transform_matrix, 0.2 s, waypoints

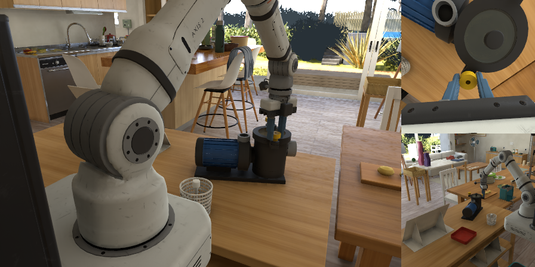R 638 -111 189, 0 0 -100, 82 -57 0, 32. Base. Camera -240 -296 528, 83 43 -36, 46 -89 1
matrix: 0.572 0.820 -0.002 0.638 0.820 -0.572 0.001 -0.111 0.000 -0.002 -1.000 0.189; gripper: 0.032
base: 0.000 0.000 0.000

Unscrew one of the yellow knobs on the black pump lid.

matrix: 0.111 0.994 -0.003 0.638 0.994 -0.111 0.000 -0.112 0.000 -0.003 -1.000 0.190; gripper: 0.000
